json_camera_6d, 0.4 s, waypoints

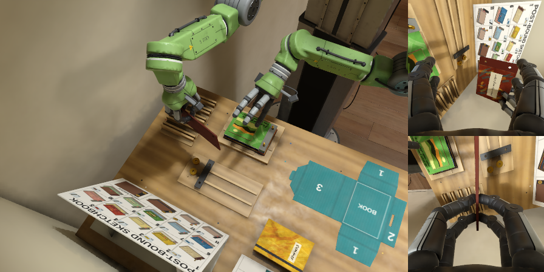R -52 -70 914, 14 40 90, -67 71 -21, 0, tips 19 -4 145, 18 9 145, -18 8 145, -18 -5 145. L 133 -52 945, -54 82 21, -38 -1 -93, 126, tips 18 74 147, 18 -74 147, -18 -74 146, -18 74 146. Base. Camera 1014, -9 -45 -89
{"right": {"position": [-0.052, -0.070, 0.914], "rotation": [0.728, 0.578, -0.369, -0.672, 0.709, -0.215], "gripper": 0.000, "thumb": [0.019, -0.004, 0.145], "index": [0.018, 0.009, 0.145], "middle": [-0.018, 0.008, 0.145], "ring": [-0.018, -0.005, 0.145]}, "left": {"position": [0.133, -0.052, 0.945], "rotation": [0.754, 0.575, -0.317, -0.379, -0.013, -0.925], "gripper": 0.126, "thumb": [0.018, 0.074, 0.147], "index": [0.018, -0.074, 0.147], "middle": [-0.018, -0.074, 0.146], "ring": [-0.018, 0.074, 0.146]}, "base": [0.000, 0.000, 0.000]}

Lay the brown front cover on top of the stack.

{"right": {"position": [-0.033, -0.061, 0.905], "rotation": [0.690, 0.612, -0.387, -0.710, 0.677, -0.193], "gripper": 0.000, "thumb": [0.018, 0.025, 0.125], "index": [0.018, -0.035, 0.111], "middle": [-0.018, -0.035, 0.111], "ring": [-0.018, 0.036, 0.112]}, "left": {"position": [0.109, -0.048, 0.937], "rotation": [0.722, 0.600, -0.345, -0.274, -0.209, -0.939], "gripper": 0.126, "thumb": [0.018, 0.074, 0.147], "index": [0.018, -0.074, 0.147], "middle": [-0.018, -0.074, 0.146], "ring": [-0.018, 0.074, 0.146]}, "base": [0.000, 0.000, 0.000]}
